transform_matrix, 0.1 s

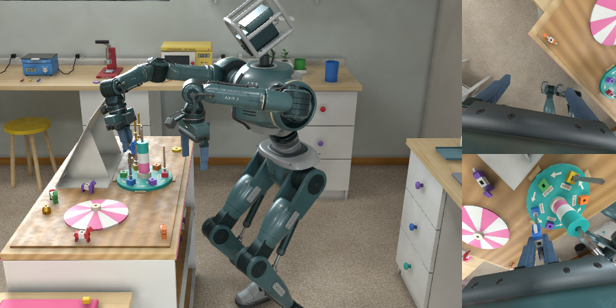R 562 -57 178, -16 21 -97, -86 -51 3, 15. L 500 344 255, 0 0 -100, 0 -100 0, 110. Base. Camera 1171 1700 887, -47 -80 -38, -86 51 0
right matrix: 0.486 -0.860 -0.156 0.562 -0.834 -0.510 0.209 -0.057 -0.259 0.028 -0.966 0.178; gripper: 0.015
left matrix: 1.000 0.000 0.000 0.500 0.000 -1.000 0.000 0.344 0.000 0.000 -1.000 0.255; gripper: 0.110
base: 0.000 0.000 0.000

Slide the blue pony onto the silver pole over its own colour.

right matrix: 0.486 -0.860 -0.154 0.563 -0.834 -0.510 0.213 -0.057 -0.262 0.025 -0.965 0.176; gripper: 0.007
